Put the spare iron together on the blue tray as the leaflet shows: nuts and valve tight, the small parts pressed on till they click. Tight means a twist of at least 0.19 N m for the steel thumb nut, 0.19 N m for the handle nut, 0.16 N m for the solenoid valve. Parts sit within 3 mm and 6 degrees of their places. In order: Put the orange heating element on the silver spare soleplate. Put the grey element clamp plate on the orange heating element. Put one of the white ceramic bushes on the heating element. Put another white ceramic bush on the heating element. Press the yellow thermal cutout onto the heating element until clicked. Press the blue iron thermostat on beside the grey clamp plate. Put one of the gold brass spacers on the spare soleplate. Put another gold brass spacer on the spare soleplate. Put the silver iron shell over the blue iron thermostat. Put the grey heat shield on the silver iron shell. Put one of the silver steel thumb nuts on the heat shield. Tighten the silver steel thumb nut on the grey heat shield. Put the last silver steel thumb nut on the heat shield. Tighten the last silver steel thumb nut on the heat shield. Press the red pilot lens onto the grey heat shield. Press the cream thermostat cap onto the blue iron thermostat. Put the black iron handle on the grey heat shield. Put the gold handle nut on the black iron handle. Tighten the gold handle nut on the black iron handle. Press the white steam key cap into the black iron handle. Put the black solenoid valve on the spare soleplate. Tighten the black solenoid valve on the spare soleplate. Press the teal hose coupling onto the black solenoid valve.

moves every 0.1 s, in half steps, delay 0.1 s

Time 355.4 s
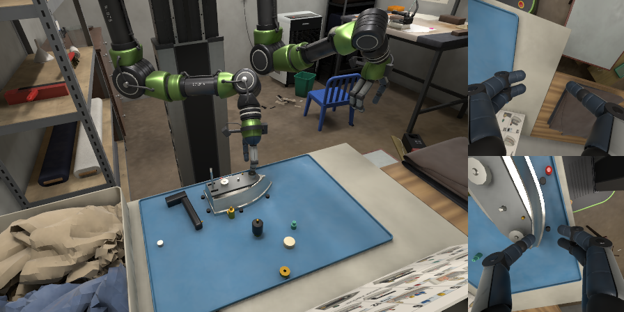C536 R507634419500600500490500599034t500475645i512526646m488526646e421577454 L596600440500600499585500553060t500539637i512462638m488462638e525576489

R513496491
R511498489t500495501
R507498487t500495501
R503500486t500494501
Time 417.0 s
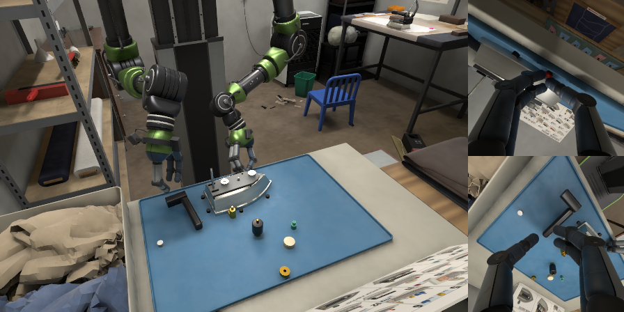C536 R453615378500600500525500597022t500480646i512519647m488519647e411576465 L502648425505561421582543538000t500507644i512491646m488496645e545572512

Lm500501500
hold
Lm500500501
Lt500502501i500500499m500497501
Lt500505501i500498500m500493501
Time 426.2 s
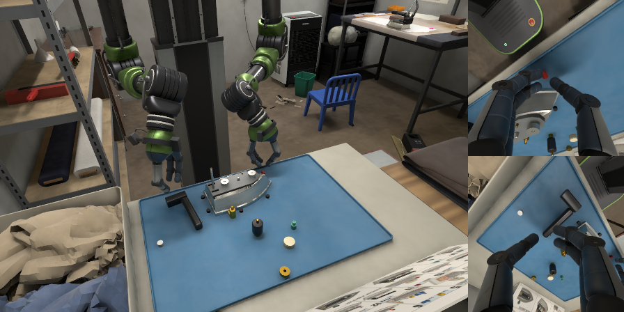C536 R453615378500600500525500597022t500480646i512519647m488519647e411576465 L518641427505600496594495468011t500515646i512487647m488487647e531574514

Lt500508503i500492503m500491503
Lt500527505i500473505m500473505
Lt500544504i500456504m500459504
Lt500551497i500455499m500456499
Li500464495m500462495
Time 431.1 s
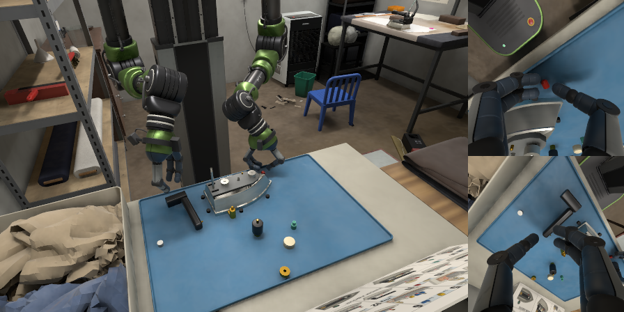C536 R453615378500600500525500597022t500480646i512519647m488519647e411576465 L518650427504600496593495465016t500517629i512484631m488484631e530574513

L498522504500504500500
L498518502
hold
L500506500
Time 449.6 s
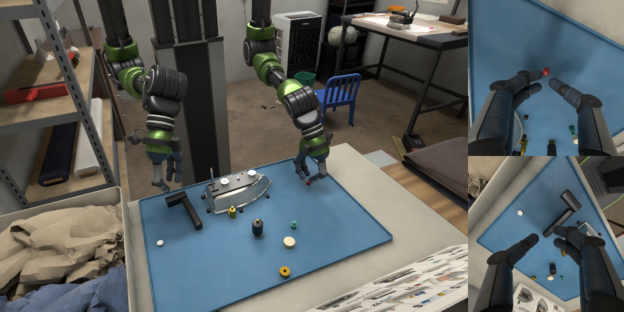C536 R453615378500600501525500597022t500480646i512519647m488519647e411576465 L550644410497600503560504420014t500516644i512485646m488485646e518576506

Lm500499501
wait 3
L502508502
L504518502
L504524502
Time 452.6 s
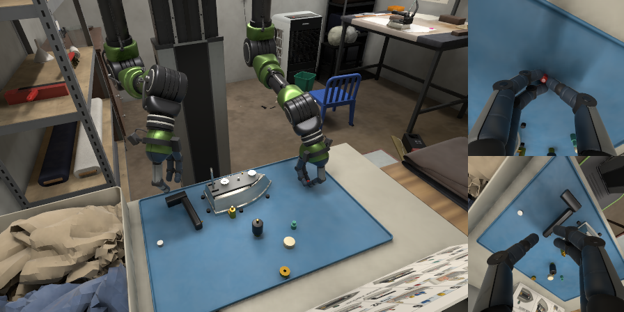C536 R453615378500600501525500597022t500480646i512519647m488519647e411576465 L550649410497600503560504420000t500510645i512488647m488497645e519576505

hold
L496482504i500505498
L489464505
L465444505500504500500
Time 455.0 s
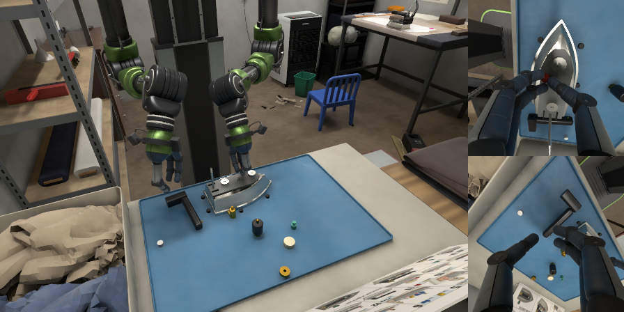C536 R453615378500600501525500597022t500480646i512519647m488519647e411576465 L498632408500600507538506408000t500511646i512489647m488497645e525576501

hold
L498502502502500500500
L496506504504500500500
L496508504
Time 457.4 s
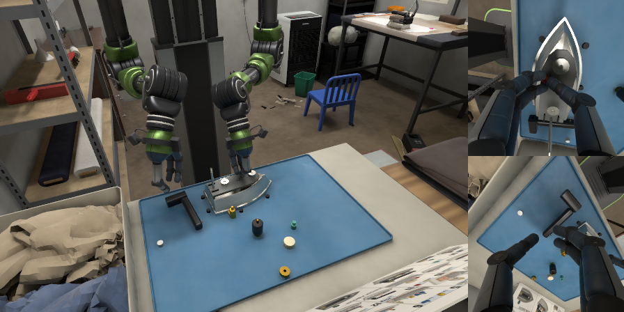C536 R453615378500600501525500597022t500480646i512519647m488519647e411576465 L498635409498600509538510408000t500508645i512492645m488497645e525576500

hold
Lt500498499i500503499
Li500504499
Li500503499
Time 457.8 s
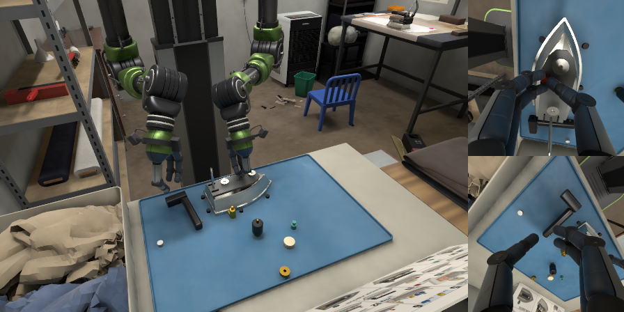C536 R453615378500600501525500597022t500480646i512519647m488519647e411576465 L498635409498600509538510408000t500508645i512490646m488497645e525576500

Lt500499500i500501500m500499500
Lt500500499i500500499
Lt500501499i500499499m500497500
Lt500502499i500498499m500496500
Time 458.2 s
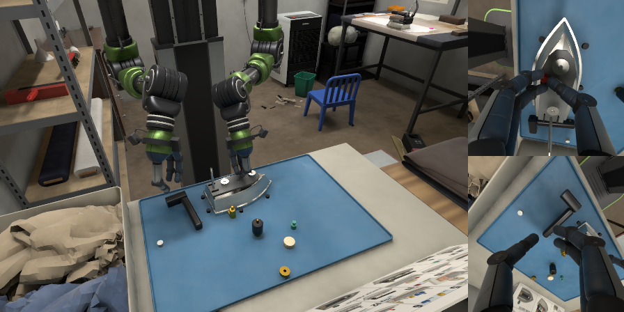C536 R453615378500600501525500597022t500480646i512519647m488519647e411576465 L498635409498600509538510408001t500510645i512488646m488496645e525576500

hold
Lt500501500
hold
hold
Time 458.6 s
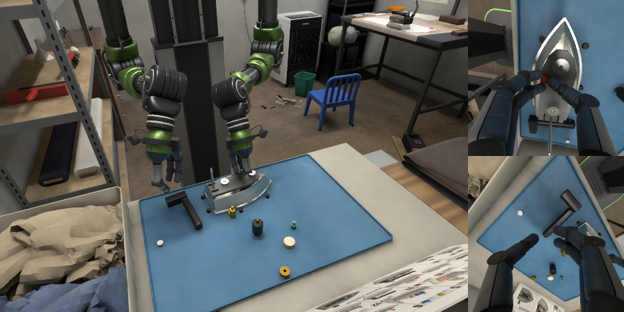C536 R453615378500600501525500597022t500480646i512519647m488519647e411576465 L498635409498600509538510408005t500512644i512486646m488493645e525576500

hold
hold
hold
Lt500503501i500497501m500494501
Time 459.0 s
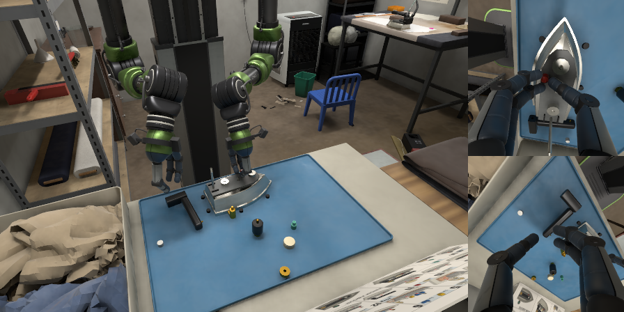C536 R453615378500600501525500597022t500480646i512519647m488519647e411576465 L498635409498600509538510408005t500512645i512486646m488493645e525576500

Lm500493501
L500496502t500503501
L500490502i500501500
L500484502498500502500
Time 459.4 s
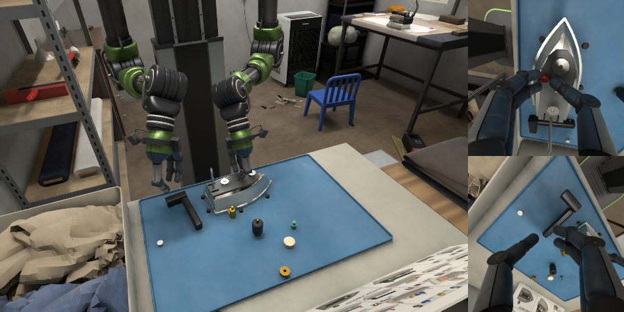C536 R453615378500600501525500597022t500480646i512519647m488519647e411576465 L498634409498600509538509408012t500515646i512484647m488486646e525576500

L500476502494500499500t500501500
L499474510490500499500m500499500
L494480520488500499500
L494486526488500499500
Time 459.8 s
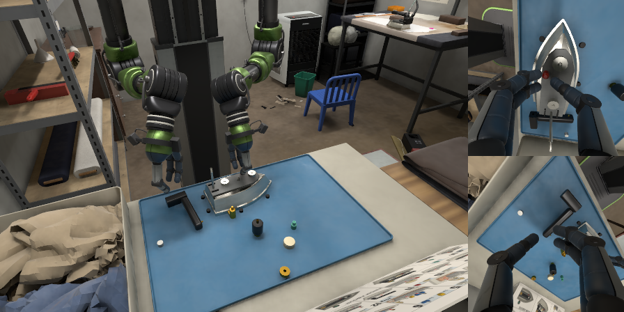C536 R453615378500600501525500597022t500480646i512519647m488519647e411576465 L497630410498600504538504408013t500516646i512485647m488485646e526576503

L495494528490500499500
L498498522492500499500
L499502514
L499504506
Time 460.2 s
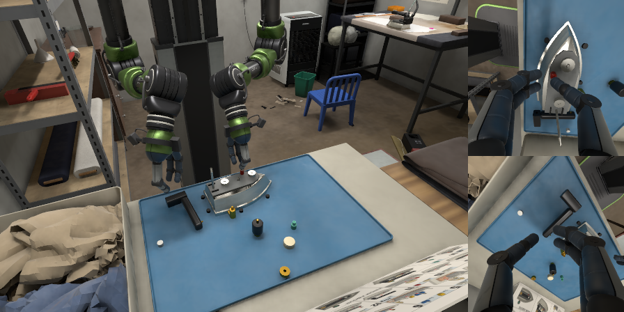C536 R453615378500600500525500597022t500480646i512519647m488519647e411576465 L497630413498600499538500407013t500516646i512485647m488485646e529575508

hold
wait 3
L500500502
L500502502
L500504502
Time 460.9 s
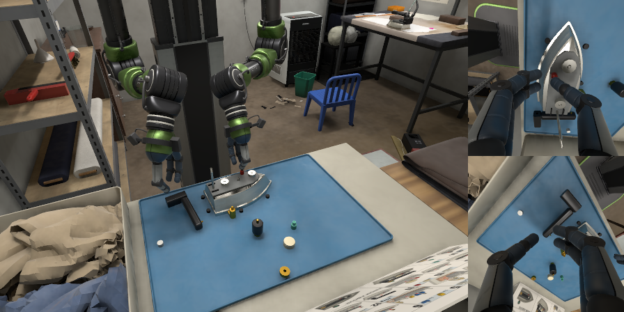C536 R453615378500600501525500597022t500480646i512519647m488519647e411576465 L497630413498600499538500407013t500516646i512485647m488485646e529575508

L500504504
L500504504
L500504502
L502504502
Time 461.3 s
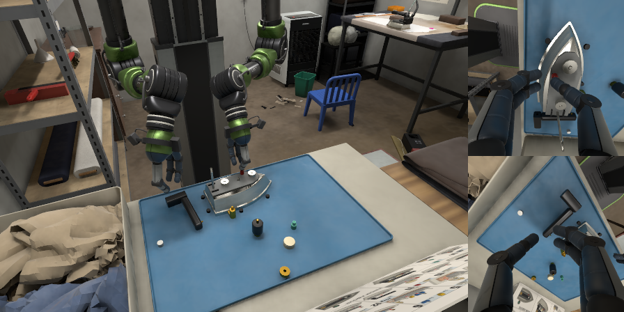C536 R453615378500600501525500597022t500480646i512519647m488519647e411576465 L497631413498600499538500407013t500515645i512485647m488485646e530575508

L502504502
L500504502
L500506500
hold
L500506502t500502501
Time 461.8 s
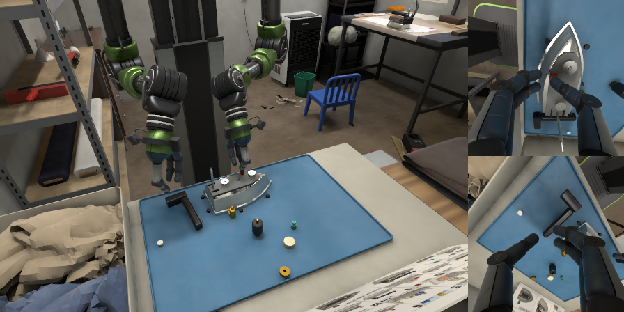C536 R453615378500600500525500597022t500480646i512519647m488519647e411576465 L497631413498600499538500407012t500514645i512485647m488485646e529575508

L500506504
L500508504
Lt500503501
L500500502500500500500
Lt500504502
hold
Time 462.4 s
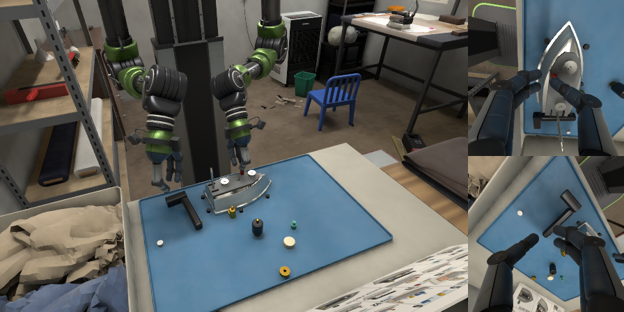C536 R453615378500600500525500597022t500480646i512519647m488519647e411576465 L497631413499600499538499407013t500515645i512485647m488485646e530575508

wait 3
L500496502502500500500
L498492502
L498490500t500503501
Lt500500499
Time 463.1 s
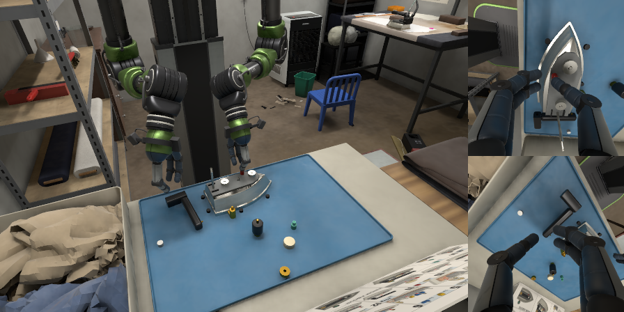C536 R453615378500600501525500597022t500480646i512519647m488519647e411576465 L497630413498600499538500407016t500518647i512485647m488485646e529575508

Lt500498499
hold
hold
R483496492500506500500 L502478496t500508500i500491500m500491500
R465494483500512500500 L510462483500498500500t500511500i500489500m500489500
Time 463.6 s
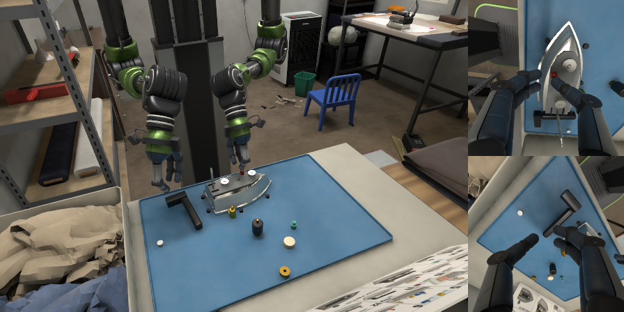C536 R453615378500600500526500597022t500480646i512519647m488519647e411576465 L497630413498600500538500407014t500516646i512485647m488485646e529575508

R447492469500520500500 L527464448500490500500
R437494464500524500500 L542486416500482500500
R443496467500522500500 L554510395500478500500
R456498478500516502500 L558526391502478500500
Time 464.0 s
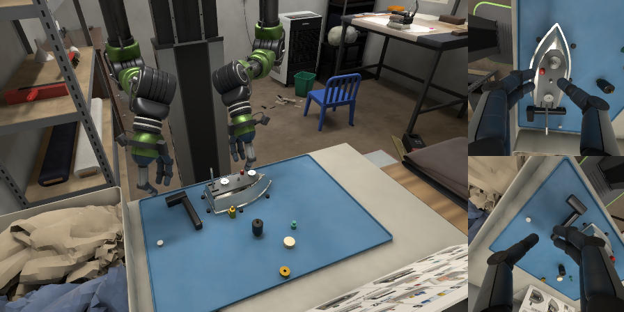C536 R444614373500600501537499593022t500480646i512519647m488519647e414576464 L502625403498600500544500410035t500527646i512475647m488475646e524576499

R477498490 L558536393500478500500
R490498497 L558538393500476500500
R498498502 L556538393500476498500
R500498502498500500500 L556538391500476498500
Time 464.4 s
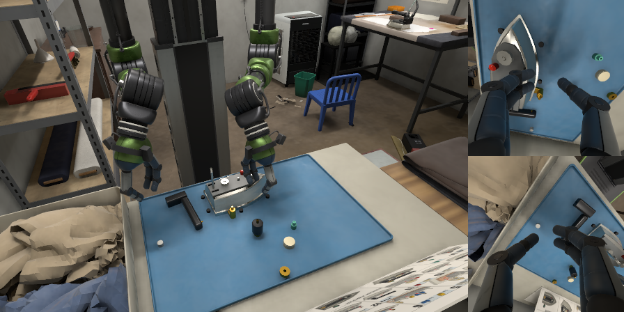C536 R440614370500600501541499591022t500480646i512519647m488519647e414576463 L512632384497600501556502417036t500527646i512474647m488474646e520576481

L556538391500478498500
L556538393498478500500
L549536406498480500500
L541534425498482500500
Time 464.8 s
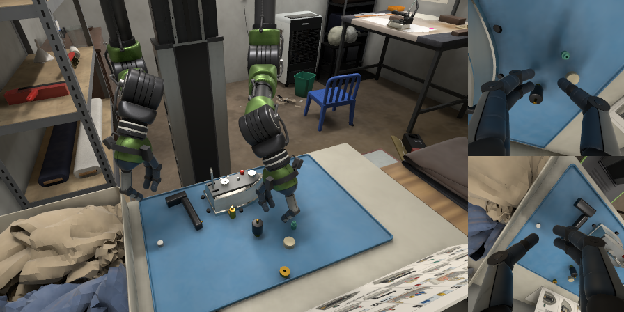C536 R440614370500600500541500591022t500480646i512519647m488519647e414576464 L523640363497600501568503426036t500527646i512474647m488474646e519571461

R500498504 L527528450
L517518471
L507510489
hold
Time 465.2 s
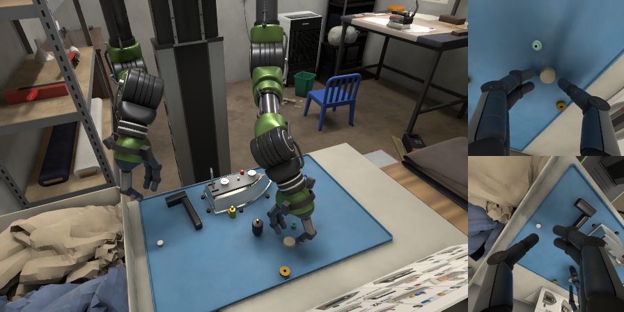C536 R440614370500600500541500591022t500480646i512519647m488519647e414576464 L527644356498600501571502430036t500527646i512474647m488474646e520567452

hold
L500498502500500500500
hold
hold
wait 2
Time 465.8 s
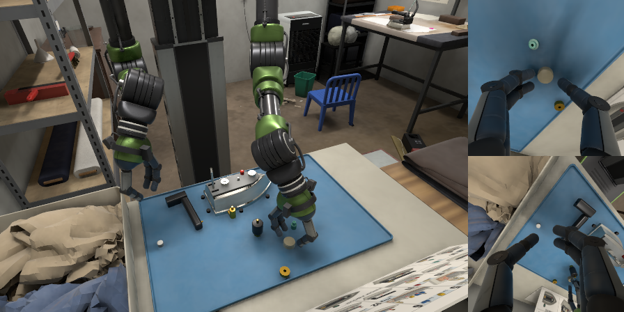C536 R440614370500600500541500591022t500480646i512519647m488519647e414576464 L527644355498600501571502430036t500527646i512474647m488474646e520567452

R502498502
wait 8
L502500502
hold
hold
hold
L500506502
L498516502
L498522502
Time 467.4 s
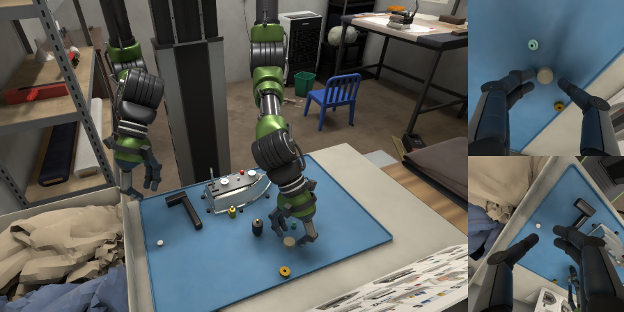C536 R440614370500600500541500591022t500480646i512519647m488519647e414576464 L527645355498600501571502430036t500527646i512474647m488474646e520567451

L498522500
L498518500
L500512500
hold
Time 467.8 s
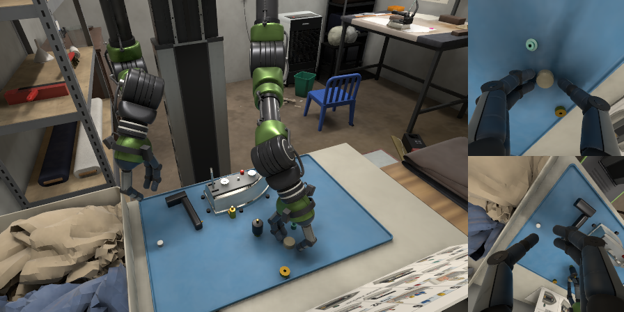C536 R440614370500600500541500591022t500480646i512519647m488519647e414576464 L527649355498600501571502430036t500527646i512474647m488474646e520566450

hold
hold
Lt500495500i500504500m500504500
Lt500492500i500507500m500507500
Lt500496499i500503500m500502500
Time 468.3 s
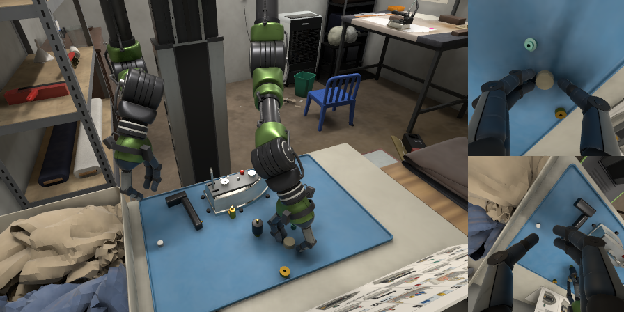C536 R440614370500600500541500591022t500480646i512519647m488519647e414576464 L527649355498600501571502430029t500524646i512477647m488477646e520566450

Lt500497500i500503500m500502500
Lt500495500i500505500m500504500
hold
Lt500501500i500501500m500501500
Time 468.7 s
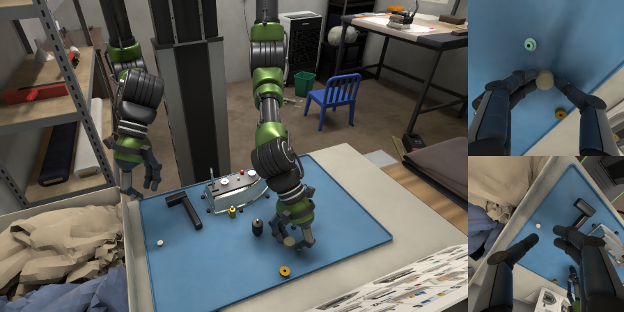C536 R440614370500600500541500591022t500480646i512519647m488519647e414576464 L527649355498600501571502430024t500521646i512480647m488480647e520566450

Lt500496498i500503498m500502499
L500500502t500491496i500507497m500505498
Lt500488495i500509497m500507497
Lt500489496
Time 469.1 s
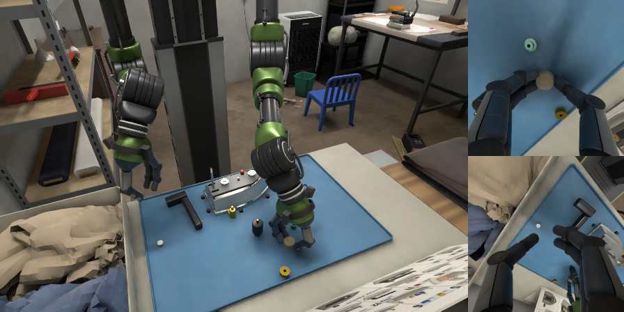C536 R440614370500600500541500591022t500480646i512519647m488519647e414576464 L527649355498600501571502430021t500519645i512480646m488480646e520566450

Lm500507498
L500496502
L500484502
L498466504
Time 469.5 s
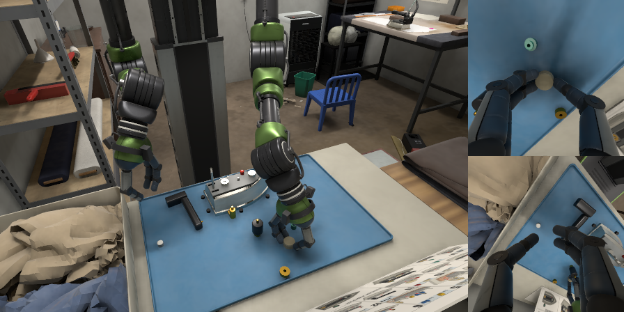C536 R440614370500600500541500591022t500480646i512519647m488519647e414576464 L527649355498600501571502430021t500519644i512480647m488480646e520566450

L489440515500498500500
L479420534500496500500
L464422561500494500500
L452434584500492500500
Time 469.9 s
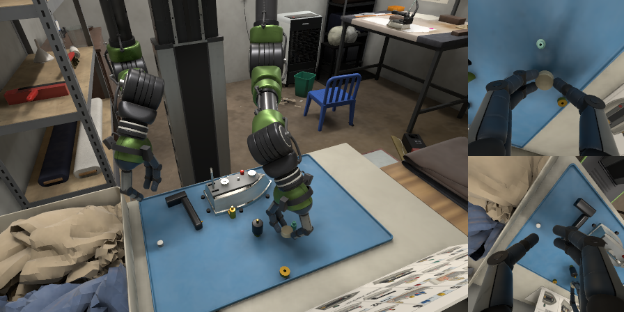C536 R440614370500600500541500591022t500480646i512519647m488519647e414576464 L524637360498600500573502431021t500519644i512480646m488480646e519570458

L441454597502492500500
L434468602502492500500
L432476606502492500500
L430478610502492502500
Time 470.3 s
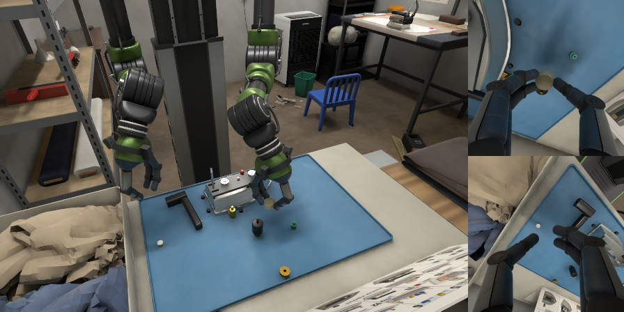C536 R440614370500600500541500591022t500480646i512519647m488519647e414576464 L513630377498600500576502435021t500519644i512480647m488480646e518574473

L427478612502492502500
L428482610502492502500
L435496598
L446512581502494500500
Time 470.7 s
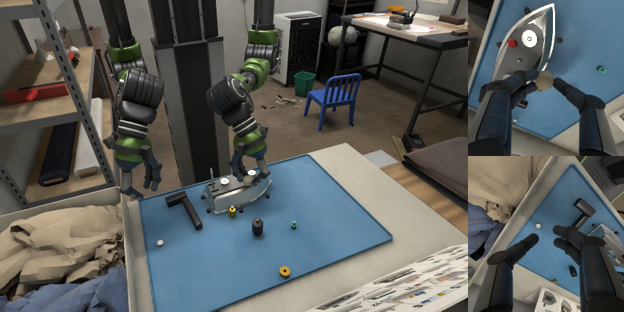C536 R440614370500600500541500591022t500480646i512519647m488519647e414576463 L500627397497600500579502438021t500519644i512480647m488480646e519576487

L465520555
L481520530
Lt500491498m500508498
L497506506502500502500
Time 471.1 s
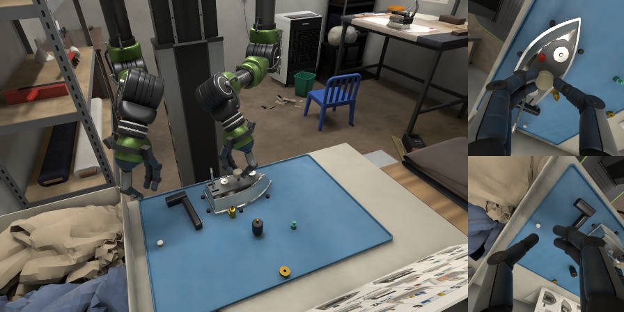C536 R440614370500600500541500591022t500480646i512519647m488519647e414576463 L496630402497600501580502440021t500519645i512480647m488480646e521577491

hold
hold
hold
hold
hold
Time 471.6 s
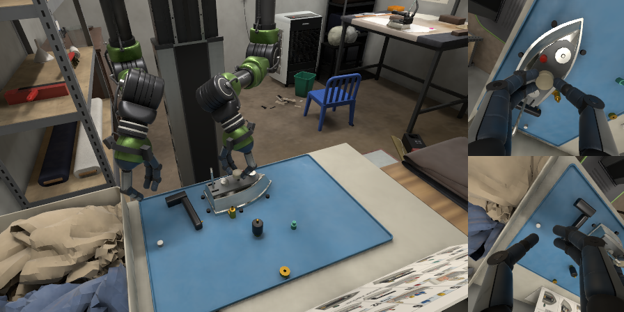C536 R440614370500600500541500591022t500480646i512519647m488519647e414576463 L496630402497600501580504440021t500519645i512481646m488480646e521577491

hold
L504502500
L506504499
L506508499
L502508500
L502510502
